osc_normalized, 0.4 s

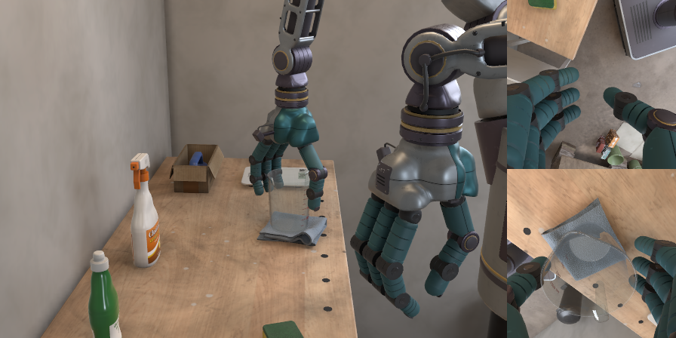R 282 -598 118, 0 0 -100, 0 -100 0, 141, tips 0 -85 232, 37 82 235, 0 83 235, -37 82 234. L 600 10 227, 0 0 -100, -94 34 0, 40, tips 0 35 232, 37 -33 235, 0 -33 235, -37 -32 235. Camera 1315 472 699, -61 -72 -33, -76 65 0

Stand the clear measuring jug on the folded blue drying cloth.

[0.001, 0.001, 0.387, 0.000, 0.000, 0.000, -0.39, 0.000, 0.000, 0.000, 0.000, 0.000, 0.000, 0.000, 0.000, 0.000, 0.000, 0.000, 0.000, -0.001, 0.002, 0.000, 0.000, 0.000, 0.000, 0.61, 0.000, 0.000, 0.000, 0.000, 0.000, 0.000, 0.000, 0.000, 0.000, 0.000, 0.000, 0.000]
